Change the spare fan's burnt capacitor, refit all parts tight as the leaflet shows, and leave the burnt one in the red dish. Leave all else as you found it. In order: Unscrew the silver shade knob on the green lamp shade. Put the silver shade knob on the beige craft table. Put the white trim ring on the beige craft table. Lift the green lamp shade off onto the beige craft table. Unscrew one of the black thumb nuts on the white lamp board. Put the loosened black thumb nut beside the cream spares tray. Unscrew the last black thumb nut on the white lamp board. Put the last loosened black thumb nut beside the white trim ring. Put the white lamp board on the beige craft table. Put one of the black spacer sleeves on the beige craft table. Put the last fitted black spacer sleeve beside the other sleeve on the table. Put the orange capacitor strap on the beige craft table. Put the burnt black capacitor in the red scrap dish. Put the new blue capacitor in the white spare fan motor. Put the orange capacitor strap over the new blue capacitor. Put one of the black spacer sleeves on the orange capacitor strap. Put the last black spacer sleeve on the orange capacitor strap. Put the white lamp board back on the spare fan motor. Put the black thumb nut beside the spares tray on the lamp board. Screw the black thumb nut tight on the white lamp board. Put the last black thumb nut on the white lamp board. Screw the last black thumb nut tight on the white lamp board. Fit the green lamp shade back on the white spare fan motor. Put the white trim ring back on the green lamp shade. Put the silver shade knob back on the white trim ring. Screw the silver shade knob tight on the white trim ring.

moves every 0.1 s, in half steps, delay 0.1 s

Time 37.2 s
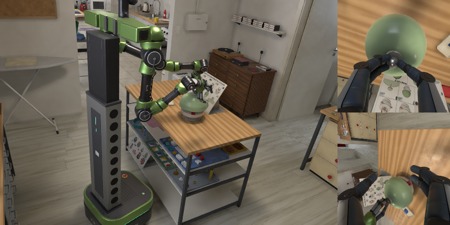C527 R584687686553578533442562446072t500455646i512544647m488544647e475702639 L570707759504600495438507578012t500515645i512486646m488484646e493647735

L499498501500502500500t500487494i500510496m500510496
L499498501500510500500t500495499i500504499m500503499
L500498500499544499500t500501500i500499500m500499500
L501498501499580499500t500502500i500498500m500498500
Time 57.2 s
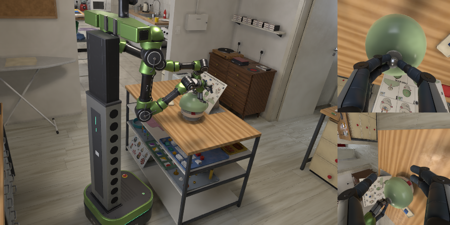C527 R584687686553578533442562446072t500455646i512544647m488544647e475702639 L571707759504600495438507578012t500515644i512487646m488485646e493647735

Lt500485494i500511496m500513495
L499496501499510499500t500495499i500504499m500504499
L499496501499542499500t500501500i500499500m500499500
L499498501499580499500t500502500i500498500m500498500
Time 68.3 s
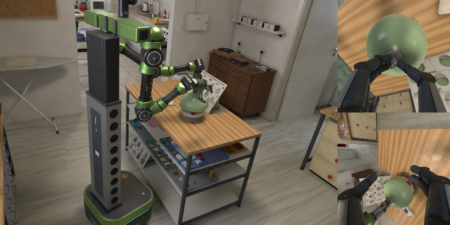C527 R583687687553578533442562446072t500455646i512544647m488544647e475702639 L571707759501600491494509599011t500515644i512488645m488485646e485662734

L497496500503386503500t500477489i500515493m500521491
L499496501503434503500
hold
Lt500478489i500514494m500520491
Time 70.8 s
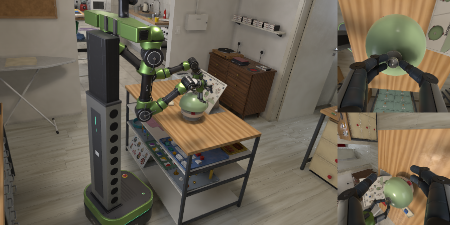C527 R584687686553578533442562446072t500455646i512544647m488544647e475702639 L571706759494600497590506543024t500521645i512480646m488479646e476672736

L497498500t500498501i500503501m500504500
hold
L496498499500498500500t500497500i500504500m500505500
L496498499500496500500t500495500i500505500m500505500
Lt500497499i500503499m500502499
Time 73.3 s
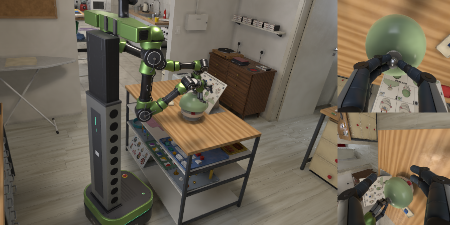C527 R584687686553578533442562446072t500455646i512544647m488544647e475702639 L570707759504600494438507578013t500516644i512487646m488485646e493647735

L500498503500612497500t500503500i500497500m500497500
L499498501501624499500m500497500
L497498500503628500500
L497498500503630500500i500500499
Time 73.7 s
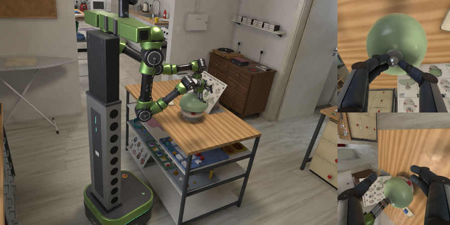C527 R584687687553578533442562446072t500455646i512544647m488544647e475702639 L571707759502600492483508598020t500519644i512483646m488482646e487658734

L496498501503632500500t500499500i500499500m500499500
L497498503501632499500i500498500
L499498501501632499500
L500498500500624497500
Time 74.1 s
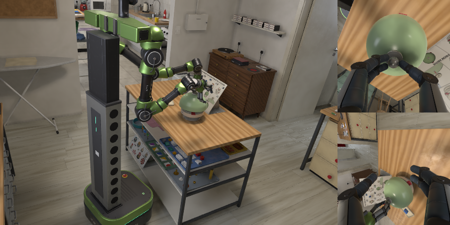C527 R584687686553578533442562446072t500455646i512544647m488544647e475702639 L571707759496600493552508585020t500519644i512482646m488481646e480668734

L499498501501590496500
L499498501501552496500
hold
Lt500502500i500499500m500499500
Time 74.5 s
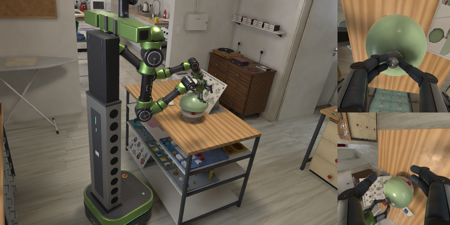C527 R584687687553578533442562446072t500455646i512544647m488544647e475702639 L571707759494600497589507546021t500519644i512481646m488481646e477672736

Li500498500m500498500
Lt500503501
Lt500498501i500503500m500503500
hold
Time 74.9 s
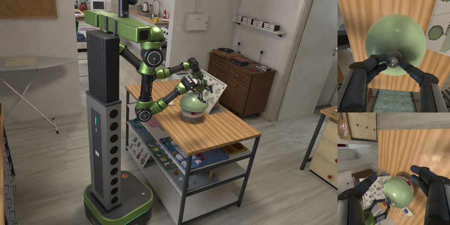C527 R584687686553578533442562446072t500455646i512544647m488544647e475702639 L571707759494600497590506543024t500521645i512480646m488479646e476672736

L496498501500498500500t500496500
L494498500500496500500t500495500i500504500m500504500
Li500504500
L496498499500496500500t500495498i500503499m500504499
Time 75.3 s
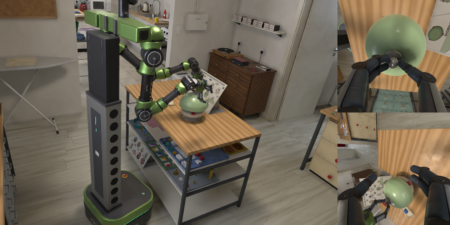C527 R584687686553578533442562446072t500455646i512544647m488544647e475702639 L571706759494600497590506544017t500517646i512484646m488483646e476672736

L497498500499490501500t500483492i500512495m500513495
L494498500499456501500t500477487i500516492m500518492
L494498500499420501500t500482491i500512495m500514494
L494496500500390500500t500481491i500512495m500515494
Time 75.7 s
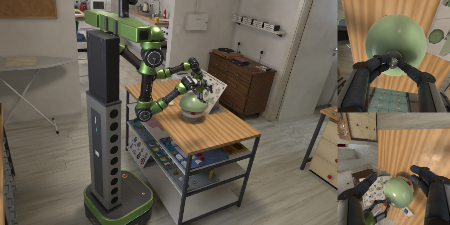C527 R584687687553578533442562446072t500455646i512544647m488544647e475702639 L571707759494600496584507554012t500515644i512487645m488484646e477672736

L494496500501376499500t500477488i500516494m500519492
L494496500501372499500t500474486i500518492m500521490
L494496500503376500500
L497496500503408500500
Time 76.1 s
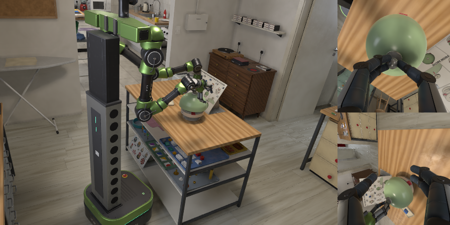C527 R584687687553578533442562446072t500455646i512544647m488544647e475702639 L571707759498600492534508594012t500515644i512487645m488484646e481667734

L497496500503446500500
hold
Lt500478489i500515493m500520491
Li500515494
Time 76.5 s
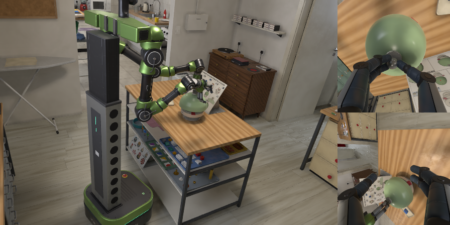C527 R584687686553578533442562446072t500455646i512544647m488544647e475702639 L571707759500600493503507600011t500514643i512487645m488484646e485662733

Lt500483493i500511496m500516494
Lt500487495i500509497m500512496
L497496500500502500500t500495499i500503499m500504499
L499498499500510500500t500501500i500500499m500499500
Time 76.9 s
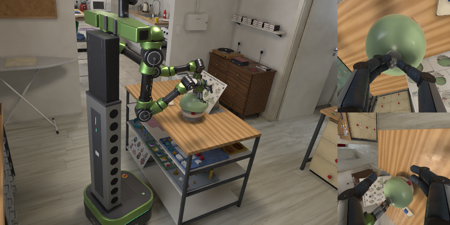C527 R584687686553578533442562446072t500455646i512544647m488544647e475702639 L571707759500600493503507600013t500515644i512487645m488484646e485662733

L499498499500544500500t500502500i500498500m500498500
L499498499500580500500t500502499i500498499m500497499
L499498499500610500500t500501499i500498500
L499498499500624500500m500499500
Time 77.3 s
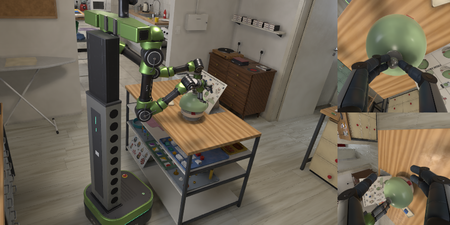C527 R584687686553578533442562446072t500455646i512544647m488544647e475702639 L571707759498600493528507596018t500518644i512484645m488481646e483664733

L497498500501630499500
L499498501500626497500
L499498501501592496500
hold
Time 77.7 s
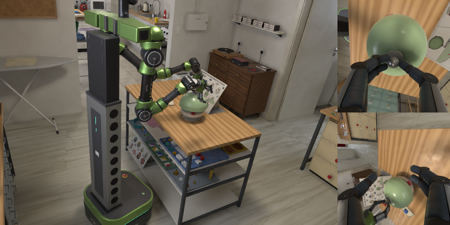C527 R584687686553578533442562446072t500455646i512544647m488544647e475702639 L571707759493600496582508556020t500519644i512483645m488480646e478670735

L497496500500522497500
L497498500
hold
hold
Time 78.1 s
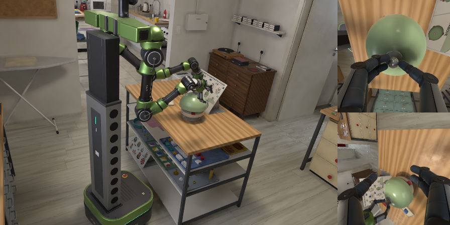C527 R584687686553578533442562446072t500455646i512544647m488544647e475702639 L571706759494600497590507543020t500519644i512483645m488480646e476672736

Lt500500502i500501502m500503501
L496498501500498500500t500499502
L496498501500496500500i500503501m500504501
Lt500496501m500504500
L497498500500496500500t500494498i500505498m500505498
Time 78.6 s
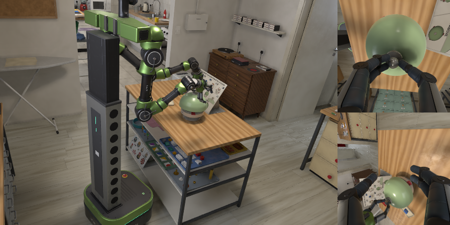C527 R584687686553578533442562446072t500455646i512544647m488544647e475702639 L571706759494600497590507544017t500518646i512484647m488483647e476672736

L497498500500488500500t500483492i500514494m500514494
L494500500500446500500t500476487i500519491m500520491
L494498500500400500500t500481490i500515493m500517493
L494496500500364500500t500483493i500512496m500516494
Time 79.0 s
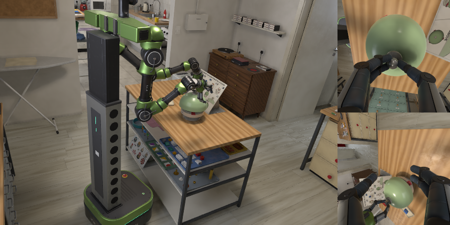C527 R584687687553578533442562446072t500455646i512544647m488544647e475702639 L571707759494600496582507556012t500515644i512488645m488484646e477672736

L496496499500346500500t500482492i500511496m500518493
L497496497501340499500t500479490i500511496m500521491
L500496497503336500500t500480491i500508497
L501496496503336500500t500482492i500503499m500523490
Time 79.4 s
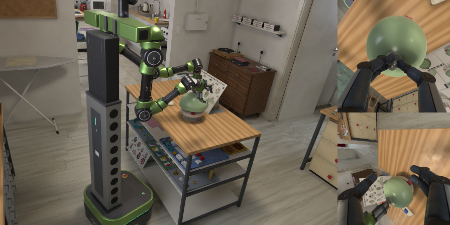C527 R583687687553578533442562446072t500455646i512544647m488544647e475702639 L570707760499600491516509598008t500514644i512495643m488482647e482665734

L503494497504344501500t500484493i500499500
L501490501504384501500t500486494i500495502m500519493
L500486506t500488495i500493503m500519493
Lt500491497i500491504m500520493
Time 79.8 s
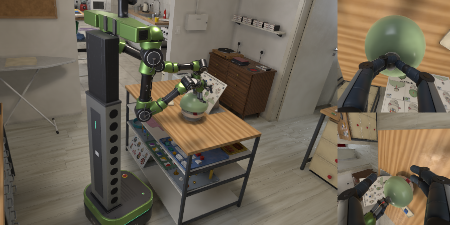C527 R583687686553578533442562447072t500455646i512544647m488544647e475702639 L570707758505600493444508583005t500510642i512498642m488478648e491651734

Lt500495498m500521493
L494488508500494500500t500496499i500492503m500520493
Lt500498499i500492503m500519493
Lt500499500
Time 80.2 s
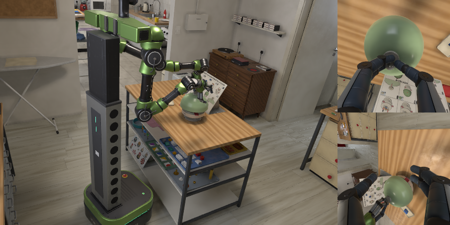C527 R584687686553578533442562446072t500455646i512544647m488544647e475702639 L571706759505600494438507578007t500510643i512494644m488477649e493648735

Lt500500499i500493503m500518494
L496498504t500499500i500495502m500513496
L496502504t500499500i500498501m500504499
L494506503t500499500i500500499m500498501
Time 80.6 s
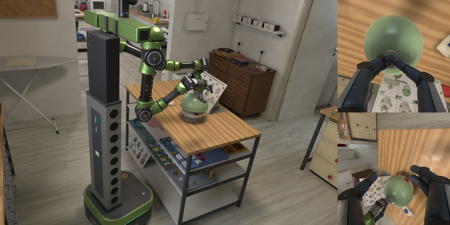C527 R584687686553578533442562446072t500455646i512544647m488544647e475702639 L571705759504600494437507578009t500512643i512493645m488478648e493647735

L496506501501502499500t500501500i500498500m500496501
L496506501500512500500t500503500i500497500m500496500
L497504500500550500500t500504500i500495501m500496500
L499502499500596500500t500511501i500483502m500494498
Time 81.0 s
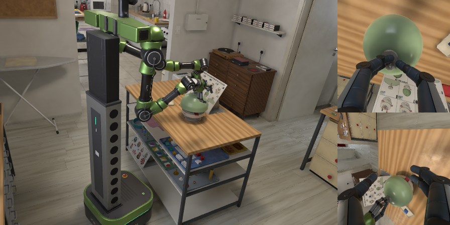C527 R584687687553578533442562446072t500455646i512544647m488544647e475702639 L571706760505600494440507580013t500513644i512492644m488473649e493647735

L499500499501630499500t500511501i500479502m500496498
L497498500501648499500t500509501i500482501m500501498
L496496501501654499500i500494501m500505499
L496496501501656499500t500502501i500500501
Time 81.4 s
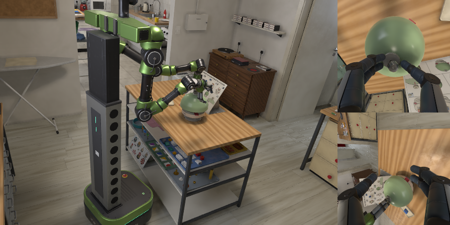C527 R584687686553578533442562446072t500455646i512544647m488544647e475702639 L571707759500600491503509600035t500524645i512473646m488471647e486660734

L497498503503656497500i500503501
L500498503503648497500i500502500
L500498503504616496500
L500496503501576496500
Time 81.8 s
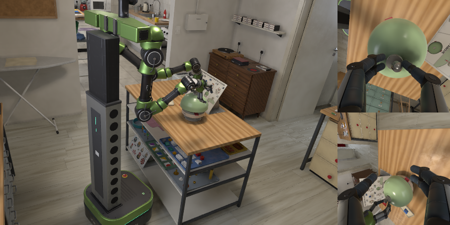C527 R584687687553578533442562446072t500455646i512544647m488544647e475702639 L571706759494600495575508565034t500526646i512475647m488474646e479670735

L497498500500542497500
L497498500500522497500
L496498499500510500500
hold
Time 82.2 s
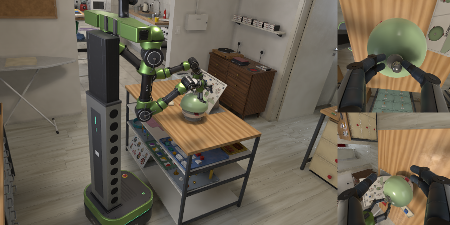C527 R584687686553578533442562446072t500455646i512544647m488544647e475702639 L571706759494600497590507544034t500526646i512475647m488474646e477672736

L496498501
hold
hold
hold
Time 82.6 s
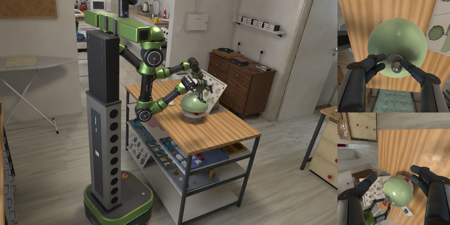C527 R584687686553578533442562446072t500455646i512544647m488544647e475702639 L571706759494600497590507543034t500526646i512475647m488474646e476672736

L497498500500498500500t500495500i500504500m500504500
L497498497t500489500i500512500m500512500
L499498499500496500500t500494500i500505500m500505500
Lt500490497i500507498m500507498
L497500500500496500500t500481491i500514494m500514494
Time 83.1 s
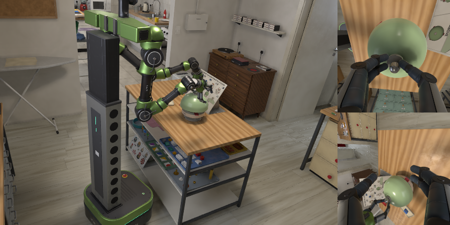C527 R584687686553578533442562446072t500455646i512544647m488544647e475702639 L571706759494600497590507544019t500519646i512482647m488482647e477672736

L496498499500488500500t500472484i500522490m500522490
L496498499500448500500t500476486i500518492
L496498496499410499500t500481489m500519491
L500494500501414499500t500491497i500508497m500512496
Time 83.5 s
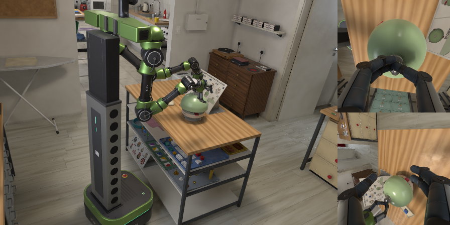C527 R584687687553578533442562446072t500455646i512544647m488544647e475702639 L571706759493600496586508551000t500500636i512497640m488493641e477671736

L501492501501444499500t500496500i500506499m500507499
Lt500497501i500505500m500505500
Lt500516508i500490505m500491504
Lm500492504
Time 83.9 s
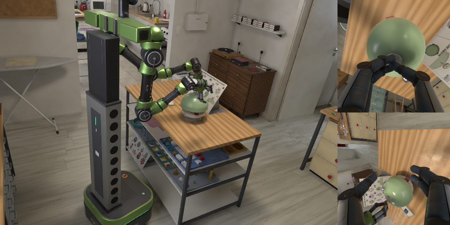C527 R584687686553578533442562446072t500455646i512544647m488544647e475702639 L572706759496600494562507578000t500500638i512496642m488495643e479669734

hold
hold
hold
Lm500499500
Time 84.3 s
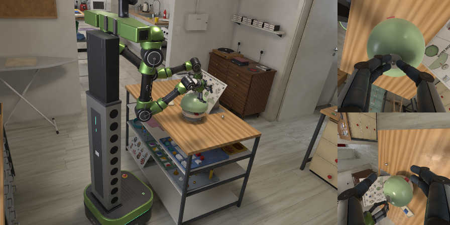C527 R583687686553578533442562446072t500455646i512544647m488544647e475702639 L571705759496600494561507579010t500514645i512487646m488487647e479669734

hold
hold
hold
hold
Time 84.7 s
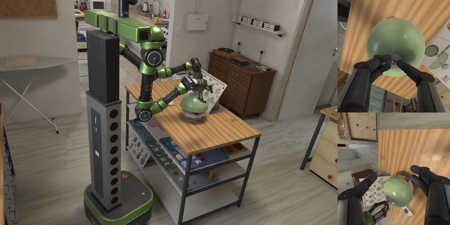C527 R584687686553578533442562446072t500455646i512544647m488544647e475702639 L571705759496600494561507579011t500515645i512486646m488487647e479669734

hold
hold
hold
hold
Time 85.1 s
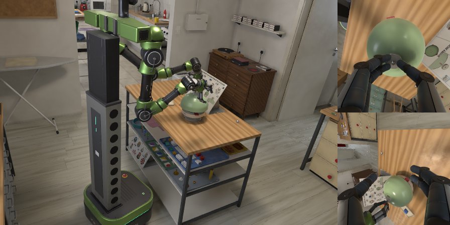C527 R584687686553578533442562446072t500455646i512544647m488544647e475702639 L571705759496600494561507579011t500515645i512486646m488487647e479669734

hold
hold
hold
hold
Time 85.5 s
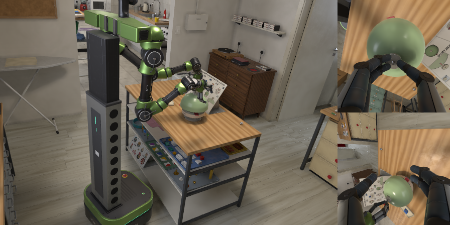C527 R584687686553578533442562446072t500455646i512544647m488544647e475702639 L571705759496600494561507579011t500515645i512486646m488487647e479669734

hold
hold
hold
hold
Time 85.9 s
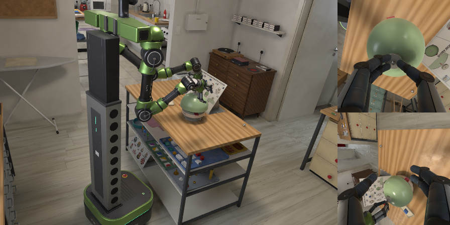C527 R584687686553578533442562446072t500455646i512544647m488544647e475702639 L571705759496600494561507579011t500515645i512486646m488487647e479669734

hold
hold
hold
hold
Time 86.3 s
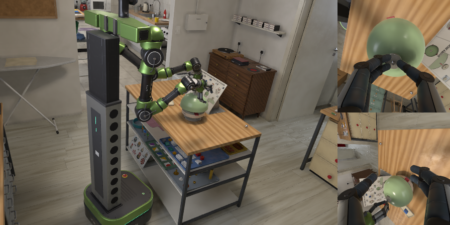C527 R584687686553578533442562446072t500455646i512544647m488544647e475702639 L571705759496600494561507579011t500515645i512486646m488487647e479669734

hold
hold
hold
hold
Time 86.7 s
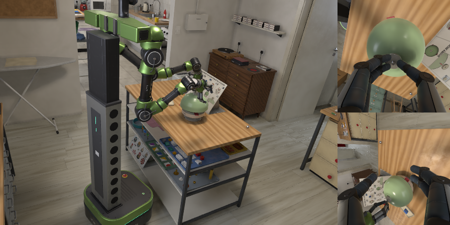C527 R584687686553578533442562446072t500455646i512544647m488544647e475702639 L571705759496600494561507579011t500515645i512486646m488487647e479669734

hold
hold
hold
Lt500505500i500495500m500495500
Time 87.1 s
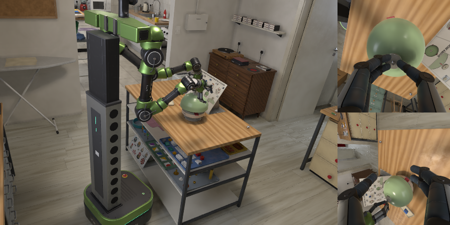C527 R584687686553578533442562446072t500455646i512544647m488544647e475702639 L571705759496600494561507579011t500515645i512486646m488487647e479669734

Lt500513500i500487500m500487500
Lt500515500i500485500m500485500
hold
Lt500505500
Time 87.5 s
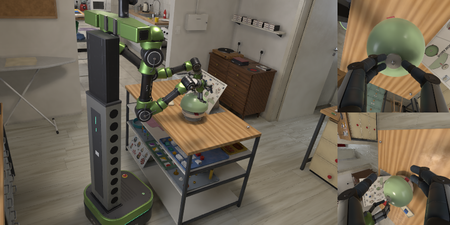C527 R584687686553578533442562446072t500455646i512544647m488544647e475702639 L571705759496600494561507579035t500527645i512474646m488475647e479669734

hold
L497496500
L497490500
L496478501501498499500
L497456503501492496500
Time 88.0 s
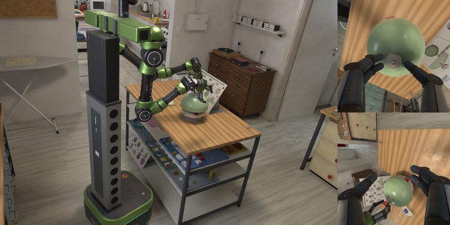C527 R584687686553578533442562446072t500455646i512544647m488544647e475702639 L571705759496600494561507579042t500530645i512471646m488471647e480669734

L499442507504484490500
L507448521509468477500
L517470534511452466500
L523492545516440459500
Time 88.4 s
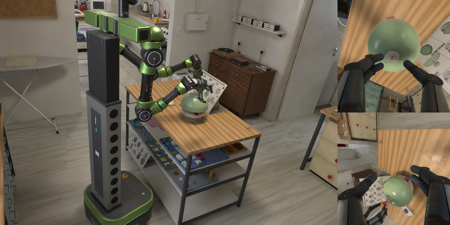C527 R584687686553578533442562446072t500455646i512544647m488544647e475702639 L572698760501600496555503583042t500530645i512471646m488471647e480668734

L525504548517434455500
L527514547517432455500
L528516545517430452500
L528518545517430452500
